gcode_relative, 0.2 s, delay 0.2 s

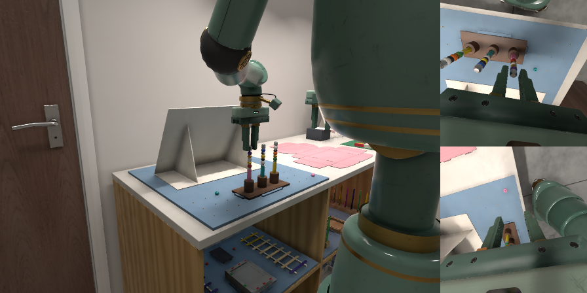R 378 -287 1010, 0 0 -100, -100 -8 0, 40. L 417 1 965, -1 0 -100, -1 100 0, 21. Base. Camera -174 499 1142, 81 -53 -23, -55 -84 0

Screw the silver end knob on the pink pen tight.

T2 G91 G1 X0.3 Y-0.2 Z-0.7 A0.0 B0.0 C0.0 S14.9
